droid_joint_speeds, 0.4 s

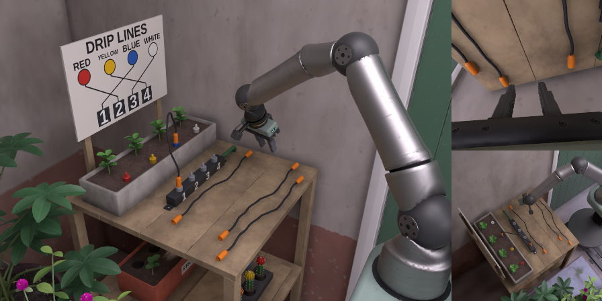R joints 34 40 17 90 -47 57 -68, 547 -312 95, -11 -45 -89, 97 -24 0, 36. Torso joints 530. Base. Camera 41 819 790, 44 -75 -50, -86 -51 1

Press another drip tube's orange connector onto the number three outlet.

[-0.25, -0.16, -0.48, 0.82, -1.14, -0.47, 0.84, 0.68, -0.001, 0.000, 0.000, 0.000]
